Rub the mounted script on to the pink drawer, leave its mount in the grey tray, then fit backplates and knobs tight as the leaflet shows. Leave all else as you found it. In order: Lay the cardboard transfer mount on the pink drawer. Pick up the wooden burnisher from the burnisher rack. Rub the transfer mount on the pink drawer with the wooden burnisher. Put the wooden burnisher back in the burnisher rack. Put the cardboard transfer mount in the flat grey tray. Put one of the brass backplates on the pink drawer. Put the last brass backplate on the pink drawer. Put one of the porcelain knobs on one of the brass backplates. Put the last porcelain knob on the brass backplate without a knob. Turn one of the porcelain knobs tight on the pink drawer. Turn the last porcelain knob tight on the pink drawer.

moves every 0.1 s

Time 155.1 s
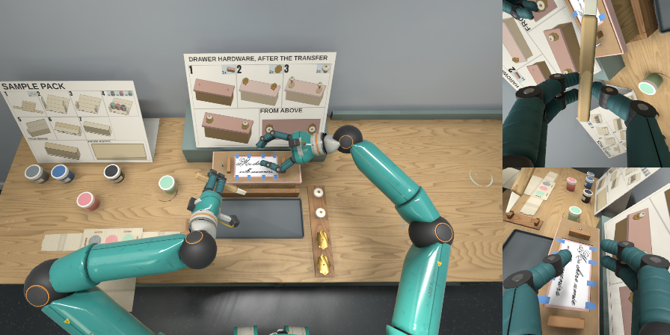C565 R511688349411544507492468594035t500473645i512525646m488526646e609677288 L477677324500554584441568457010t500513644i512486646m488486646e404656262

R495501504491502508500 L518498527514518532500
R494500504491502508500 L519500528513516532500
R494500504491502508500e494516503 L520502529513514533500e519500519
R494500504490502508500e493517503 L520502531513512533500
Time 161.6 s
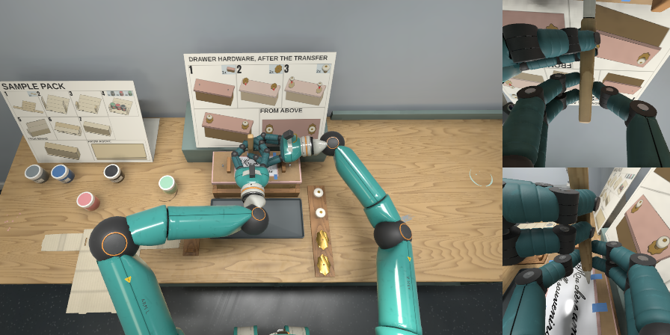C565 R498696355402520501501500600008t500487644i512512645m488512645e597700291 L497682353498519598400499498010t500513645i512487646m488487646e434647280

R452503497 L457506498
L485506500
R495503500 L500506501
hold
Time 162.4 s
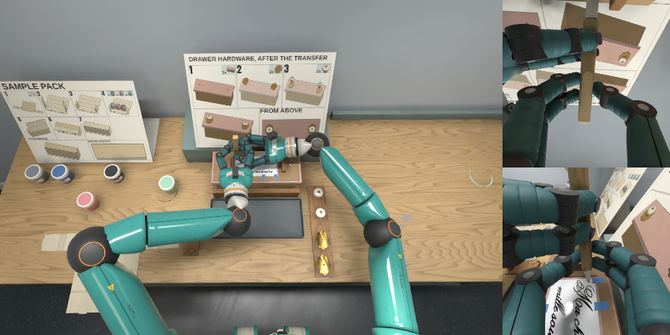C565 R491696354402520501501500600008t500487644i512512645m488512645e590699293 L491682352498519598400499498010t500514645i512487646m488487646e424648275

R559501499 L561503501
R578502500 L578503502
R575502501e545502486 L575503502
R546502500 L544503501
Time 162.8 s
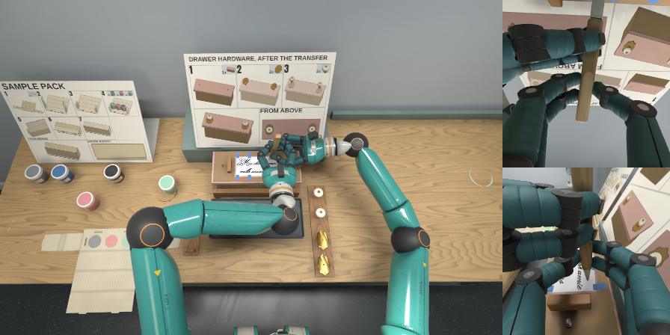C565 R522696354402520501501500600008t500487644i512512645m488512646e609701288 L522682352498520598400498498010t500514645i512488646m488486646e451646285

R512502499 L509503499
R470502500 L468503500
R438502501 L438503501
R422502501e449495515 L422503500
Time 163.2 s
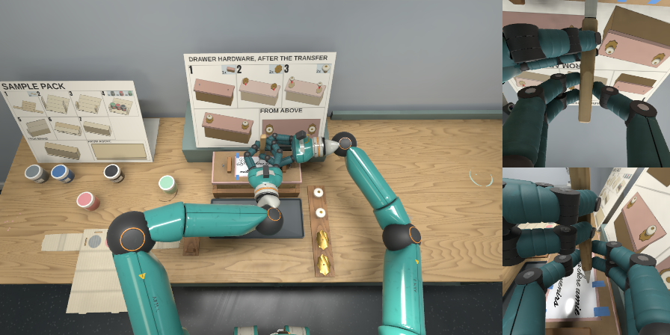C565 R511696354402520501501500600008t500487644i512512645m488512645e603701290 L510682352498520598400498498010t500514645i512487646m488487646e442646282

R426502500e449493512 L426503499
R454502499e468496506 L455503498
R488502498 L488503498
R530502499 L531503499
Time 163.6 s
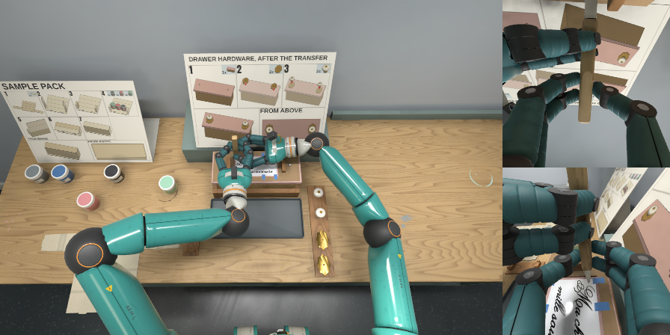C565 R492696354402520500500500600008t500487644i512512645m488512645e590699293 L492682352498520598400499499010t500514645i512487647m488487646e424647275

R560503500 L561503500
R577503500e552505486 L576503501
R575504500e547502485 L573502501
R548503499 L545502499
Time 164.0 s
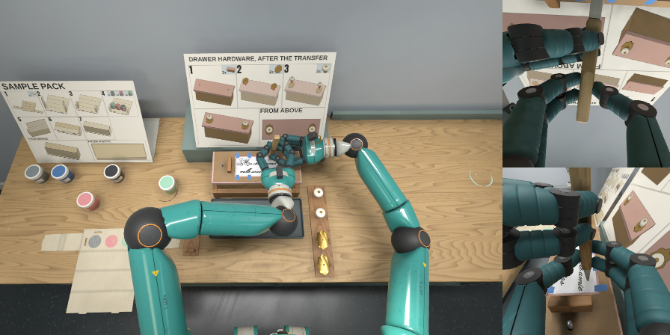C565 R521696354402519501501500600008t500487644i512511645m488512646e609701288 L521683351498520598400498499010t500513645i512488646m488486646e450646284

R513503498 L510502499
R470503499 L467501500
R437502499 L435501501
R421503499e450496515 L421501500
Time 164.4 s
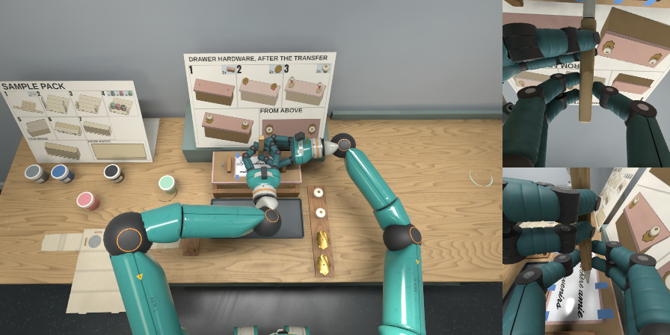C565 R510696353402520501501500600008t500487644i512512645m488512645e604701290 L509682351498520598400498498010t500513645i512487647m488487646e440646282

R425504500e449494512 L427501499i500524487
R454504499e468496506 L456501499
R490504499 L492501499
R530504500 L533501501
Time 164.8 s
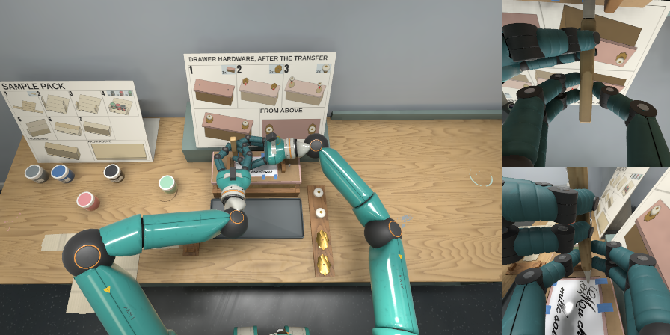C565 R492696353402520501501500600008t500487644i512512645m488512645e591699293 L491682351498520598400499499010t500514645i512487646m488487646e423648274

R560504500 L562501503
R579504502e552506486 L577502502
R577503502e545502485 L574502499
R549503501e528500489 L545502498
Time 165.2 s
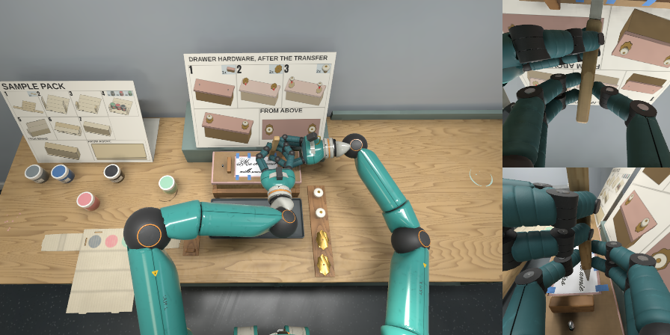C565 R521696353402520501501500600008t500487644i512511645m488512645e609701288 L521683351498520598400498498010t500514645i512487646m488486646e450646284

R514503499 L510503499
R472502499 L468503500
R440502499 L438503501
R422501499e452496515 L423502501
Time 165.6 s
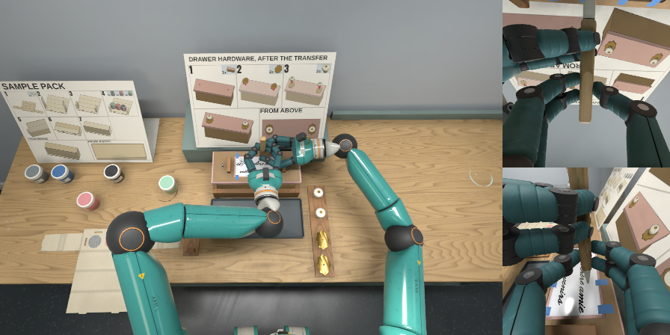C565 R511696353402520501501500600008t500487644i512511645m488512645e605701289 L510683351498520598400498498010t500514645i512487646m488487645e442646283

R423501498e449494513 L425502501
R451501498e467496507 L452502499
R487501498 L488502499
R530501499 L532502501e530494514
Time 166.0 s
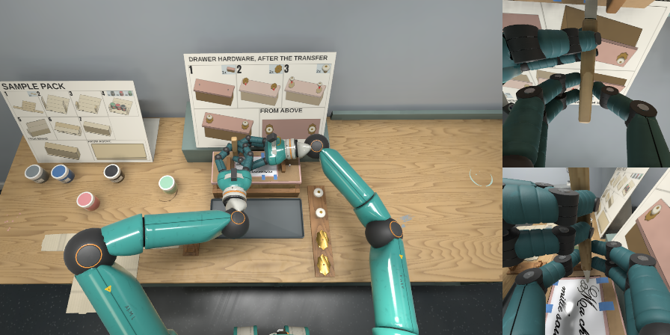C565 R492696353402520501501500600008t500487644i512511645m488512645e592699293 L492683351498520598400499499010t500514645i512487646m488487646e423648275

R560501501 L562503502e560491526
R577501501 L577502502i500522489
R574502500 L574502502
R546502499 L545502500
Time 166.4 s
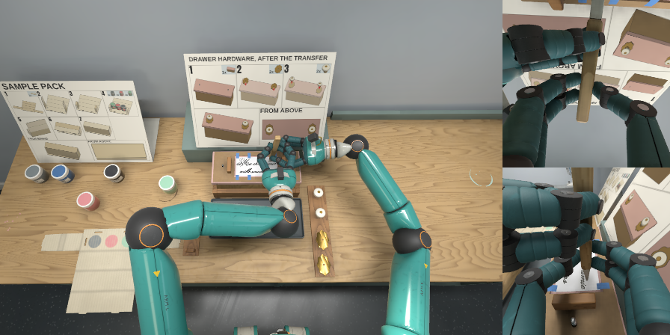C565 R519696353402520501501500600008t500487644i512512645m488512645e610702287 L519683351498520598400498498010t500514645i512488645m488486646e451645284

R511502498 L509502499
R470502499e486497506 L468502499
R439501500e465495514 L437503500
R421500500e451495516 L422503499
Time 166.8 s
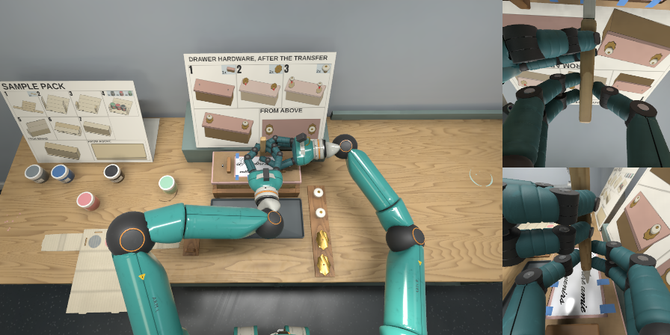C565 R507696353402520501501500600008t500487644i512511645m488511645e605701289 L506683350498520598400498498010t500514645i512487646m488487646e442645282

R424500499e449495513 L425503499
R452500498e467496507 L453503499
R482500499 L483503499
hold
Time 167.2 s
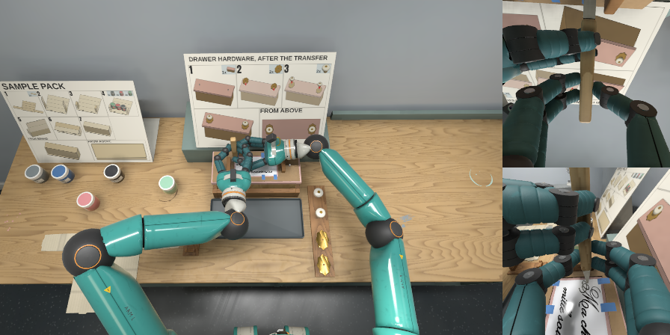C565 R491696352402520501501500600008t500486644i512511645m488511645e592699293 L490683350498520598400499499010t500514645i512487646m488487646e423647274

hold
R498500500
R504501499i500480489m500482492 L504503499
R531501499 L532502498
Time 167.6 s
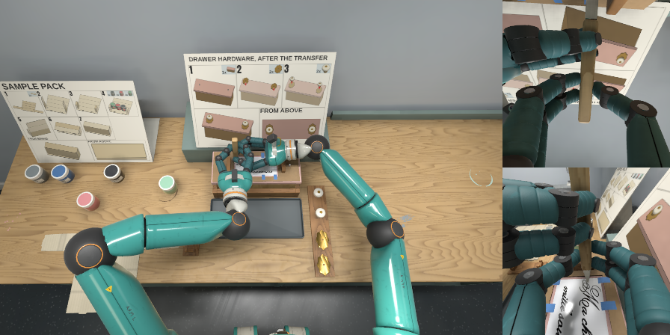C565 R492696352402520501501500600008t500487644i512511645m488512645e592699293 L491683350498520598400499498010t500514645i512487646m488487646e424647275

R562501501 L560502498
R582502502e553505484 L577502500
R579503501e548502483 L574502501
R550503500 L545502500
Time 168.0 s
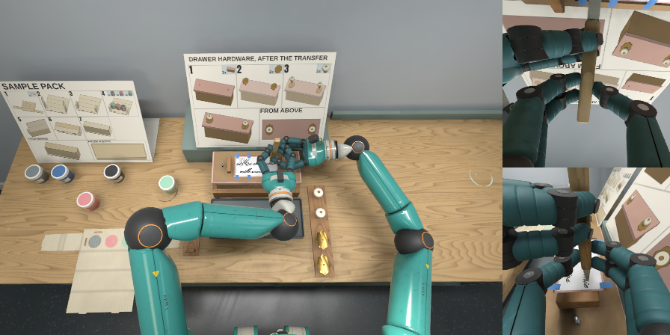C565 R522696351402520501501500600008t500486644i512511644m488512645e611701287 L522683349498520598400498499010t500514645i512487646m488486646e450645284

R513503500 L509502500
R471503499 L466502501
R439504499 L435502501
R421503499e451497516 L419502502
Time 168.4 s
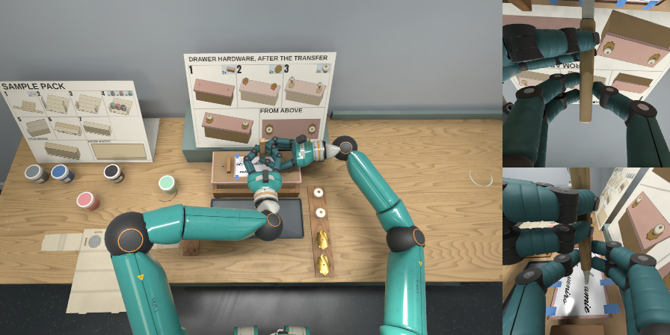C565 R507696351402520501501500600008t500486644i512511644m488511645e606702289 L505683349498520598400498499010t500514645i512487646m488487645e441645282

R424503499e450494514 L424502502
R452503498e468496507 L453502500
R488503498 L488502500
R530502500 L531502501
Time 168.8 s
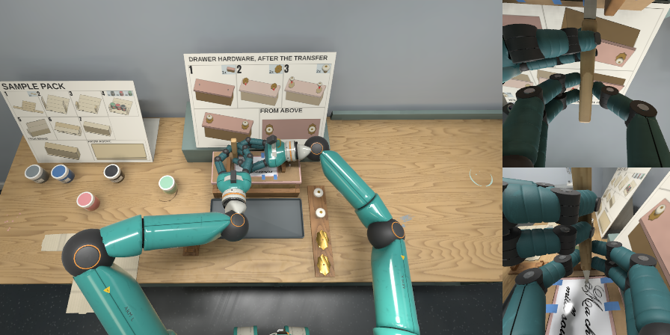C565 R491696351402520501501500600008t500487644i512512644m488511645e593700292 L490683349499520598400499499010t500514645i512487646m488487646e423647274

R561502501 L561502503
R578501502e551504485 L577502502
R575501501e546501484 L576502501
R547501499e528501489 L548502499
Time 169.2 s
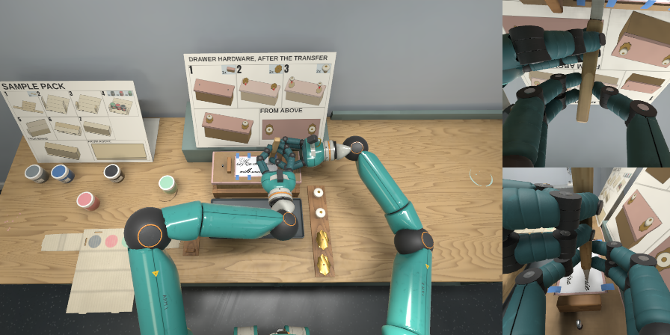C565 R521696351402520501501500600008t500487644i512512644m488512646e611701287 L522683349498520598400498498010t500514645i512488645m488486646e450646284

R512502498e508501496 L511502498i500521490m500522490
R471502498e486500506 L469502499
R440503498e467499513 L439502500
R422503498e453498516 L423503500
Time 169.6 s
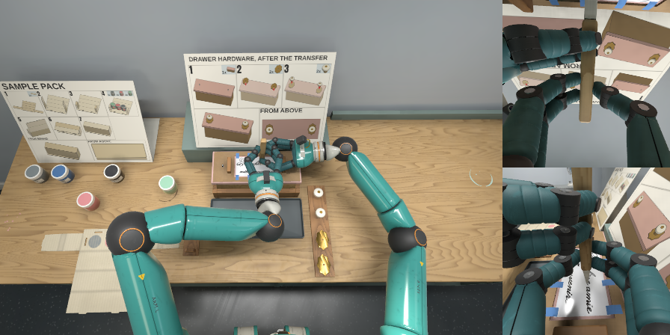C565 R507696351402520501501500600008t500487644i512511644m488511645e607701288 L506683349498520598400498498010t500514645i512487646m488487646e442646282

R424504498e450496514 L426503500
R452504498 L453503499
R486503498 L487503499
R530503500 L529504501
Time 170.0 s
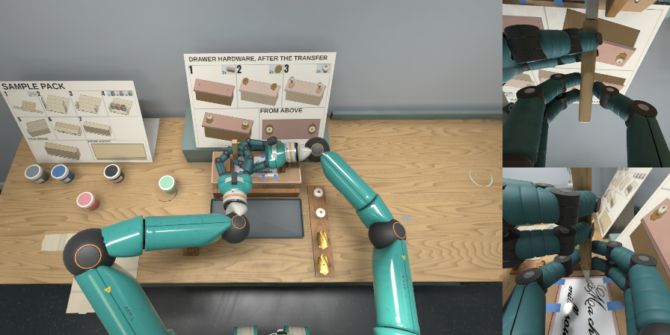C565 R492696350402520501501500600008t500487644i512512644m488512645e594700292 L492683348498520598400499499010t500514645i512488645m488487646e423647274

R562503500 L560506503e559494527
R581504502 L575506504
R580504503e547503482 L572505503
R551504502e529500488 L543505501
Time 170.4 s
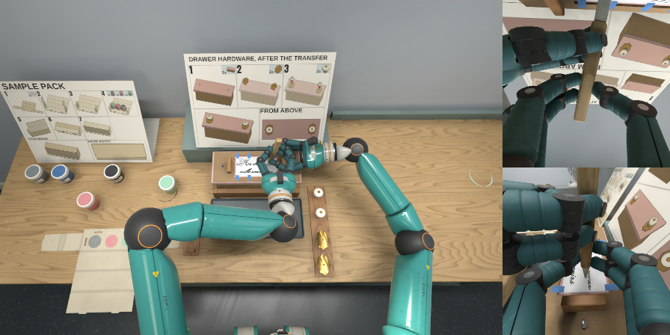C565 R521696350402519501501500600008t500486644i512512644m488511646e612702286 L522683348498520598400498499010t500513644i512488645m488485647e450645284

R516503501e510499496 L508504500i500520491m500524488
R475503501e486499507 L467504500
R442502501e466498514 L438504500
R422502501e451497517 L423504500t500474486m500520490
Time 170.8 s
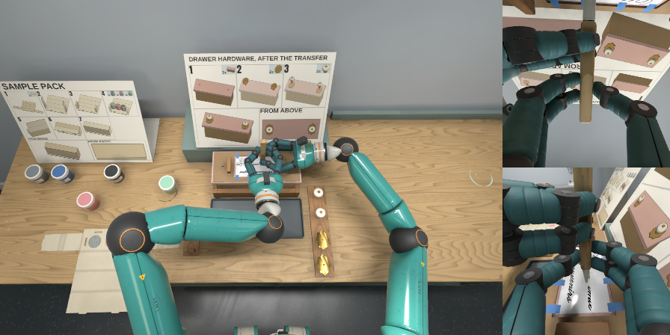C565 R512696350402520501501500600008t500486644i512512644m488511645e608701288 L510683348498520598400498498010t500514645i512487646m488487645e442645282

R423502500e448496515 L426504500
R451502498e467497508 L454503499
R487502498 L488503499
R531502500 L530503499
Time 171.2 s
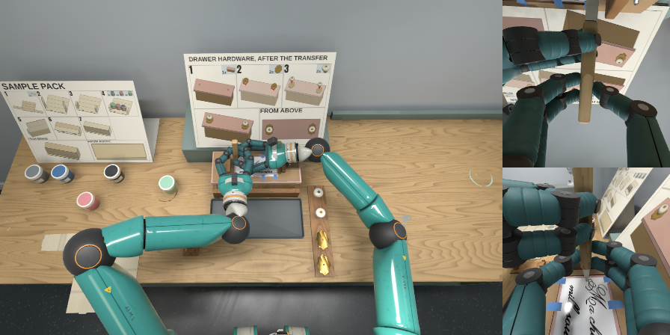C565 R492696350402520500500500600008t500487644i512512644m488511645e594700292 L492683348498520598400499499010t500514645i512487646m488487645e423647274

R563502501 L560503500
R580503504e551504483 L576503502
R575503504e543501484 L573503502
R547503502e526501489 L545503501
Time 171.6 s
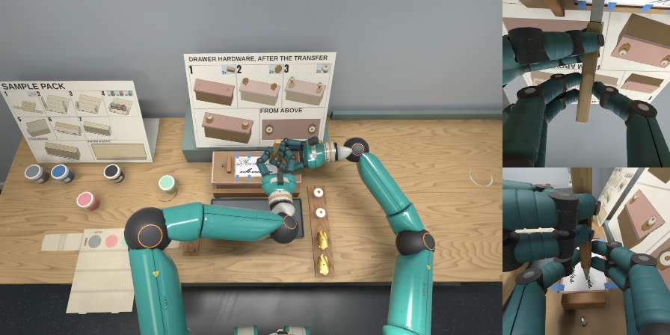C565 R521696350402520501501500600008t500486644i512511644m488511646e612702286 L522683348498520598400498498010t500514645i512488646m488486646e450645284

R513503500e508501496 L510502500
R472503499e487499506 L470502500
R441504499e467499514 L440501501
R424504498e453499517 L425501500
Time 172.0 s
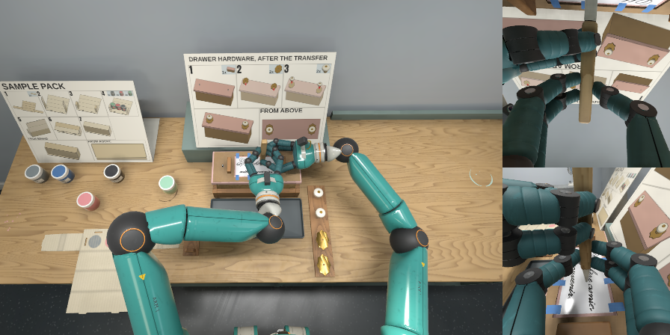C565 R512696350402520501501500600008t500486644i512511644m488511645e608702288 L511683348498520598400498498010t500514645i512487646m488487645e442645282

R425504498e451498514 L426501498
R453504498e468498508 L454501498
R483504499e489500502 L485501499
R498504501
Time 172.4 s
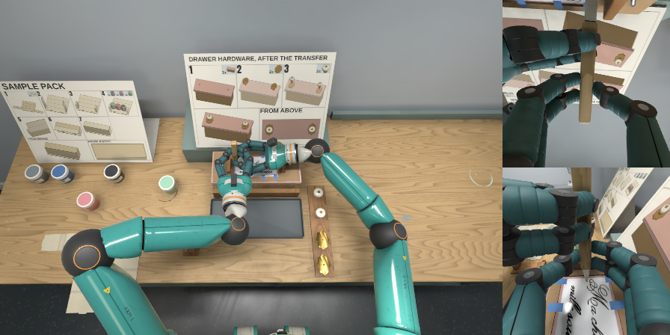C565 R491696349402520501501500600008t500486644i512511644m488511645e595700292 L490683347498520598400498499010t500514645i512487646m488487645e423647274

hold
hold
R499504500
R504503500 L505500500
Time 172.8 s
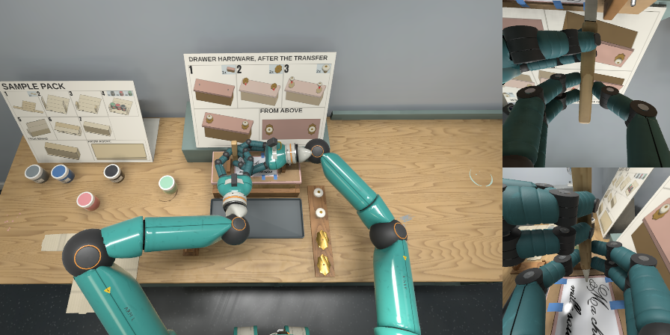C565 R491696349402520501501500600008t500486644i512511644m488511645e595701292 L490683347498520598400498498010t500514645i512487646m488487645e423647274

R531502500 L531500501
R561502500i500481491 L560500503
R579502500e552504482 L575501504
R574501498e546501482 L571501502
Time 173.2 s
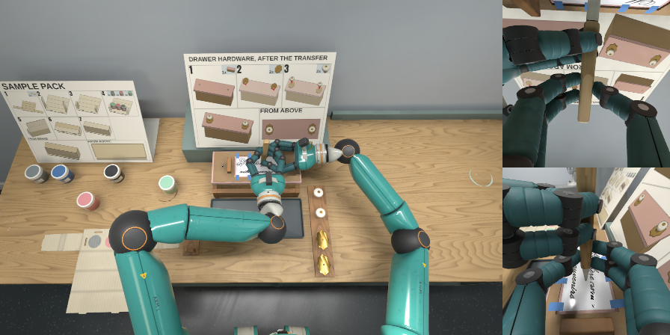C565 R517696349402520501502500600008t500487644i512512644m488511645e609702287 L516683348498520598400498499010t500514645i512487646m488487645e443645283

R544501497e527500488 L542501500
R510501498 L508501500
R468502499 L466501502
R436502499 L436501501
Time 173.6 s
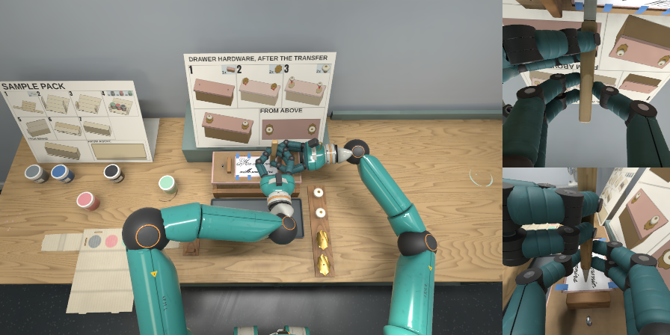C565 R515696349402520501501500600008t500487644i512512645m488511645e613702285 L514683347498520598400498498010t500514645i512487646m488487645e449645284

R420501499e451496519 L420501500i500522490m500520491
R424501498e451493516 L423502499
R453501498 L452502498
R488501498 L487502498
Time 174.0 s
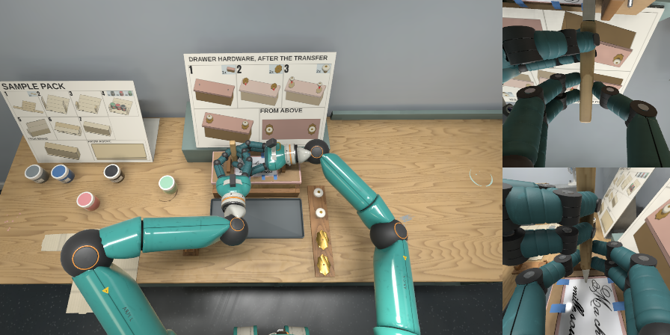C565 R491696348402521500501500600008t500487644i512512645m488511645e595700292 L489683347498520598400499499010t500514645i512487646m488487645e422647274

R530500499 L530501500e528493513
R561500500 L561501502
R579500501 L577501502
R573500500e544501482 L573501501
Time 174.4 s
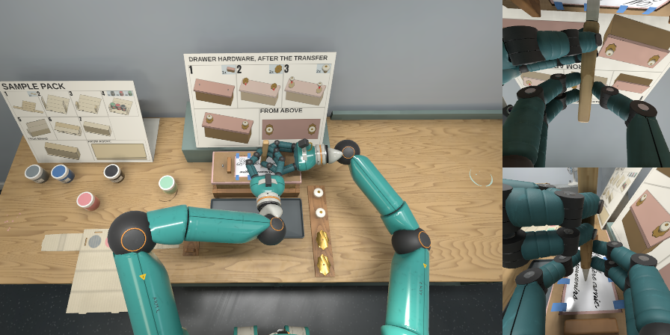C565 R516696348402520501501500600008t500487644i512512645m488511645e610702287 L516683347498520598400498499010t500514645i512487646m488487646e443645282

R544500500 L544501500
R509501499 L509501499
R467501499 L466501499
R436501499 L436501500
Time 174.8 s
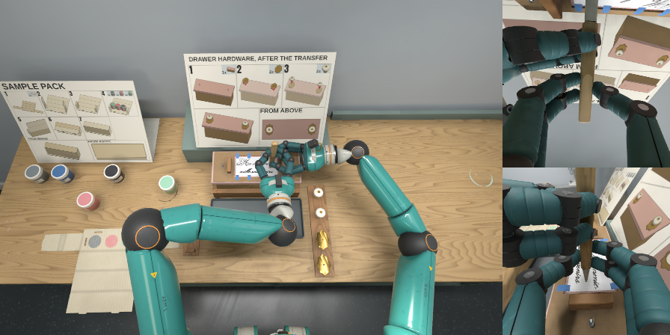C565 R515696348402520501501500600008t500487644i512512645m488511645e614702285 L514683346498520598400498498010t500514645i512487646m488487646e449645284

R421501500e451496519 L421501501
R424501499e449495516 L425501500
R451501498e467496509 L453501499
R487501499e492499502 L489501499
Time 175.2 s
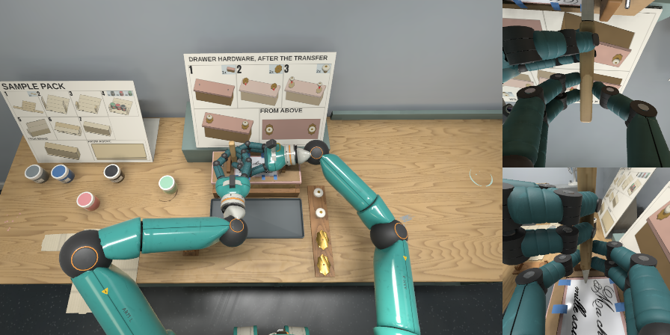C565 R490696348402521500500500600008t500487644i512512645m488511645e596701292 L489683346498520598400499499010t500514645i512487646m488488646e422647273

R531501500e523503494 L533500500
R562501501e544505487 L562499501
R580501502e552504482 L578500502
R577501501e545503481 L575501501
